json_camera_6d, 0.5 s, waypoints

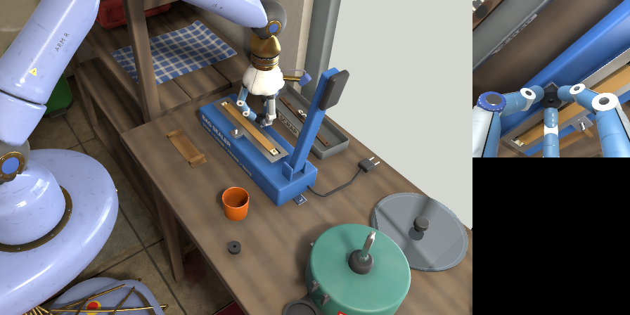R 59 -99 1021, -1 68 73, -60 58 -55, 20, tips 0 -19 145, 15 9 146, -16 9 146. Base. Camera 1562, 0 -69 -73
{"arm": {"position": [0.059, -0.099, 1.021], "rotation": [0.801, 0.442, -0.404, -0.599, 0.581, -0.552], "gripper": 0.020, "thumb": [0.000, -0.019, 0.145], "index": [0.015, 0.009, 0.146], "middle": [-0.016, 0.009, 0.146]}, "base": [0.000, 0.000, 0.000]}

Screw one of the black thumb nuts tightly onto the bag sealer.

{"arm": {"position": [0.058, -0.102, 1.019], "rotation": [0.778, 0.465, -0.422, -0.628, 0.565, -0.535], "gripper": 0.007, "thumb": [0.000, -0.018, 0.145], "index": [0.014, 0.009, 0.146], "middle": [-0.015, 0.009, 0.146]}, "base": [0.000, 0.000, 0.000]}
